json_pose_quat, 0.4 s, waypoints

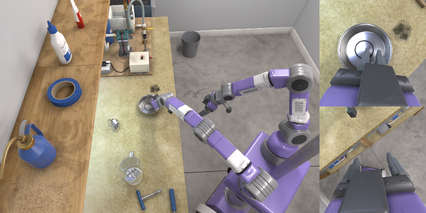R 466 -26 164, 40 15 -91, 34 -94 0, 80. L 763 81 42, 58 -6 -81, -11 -99 0, 22. Camera 171 644 1245, 38 -40 -84, -74 -67 -1
{"right": {"position": [0.466, -0.026, 0.164], "rotation": [0.038, -0.961, -0.170, -0.213], "gripper": 0.080}, "left": {"position": [0.763, 0.081, 0.042], "rotation": [0.016, 0.950, -0.055, 0.307], "gripper": 0.022}}

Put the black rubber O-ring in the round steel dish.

{"left": {"position": [0.758, 0.082, 0.055], "rotation": [0.016, 0.951, -0.055, 0.305]}}
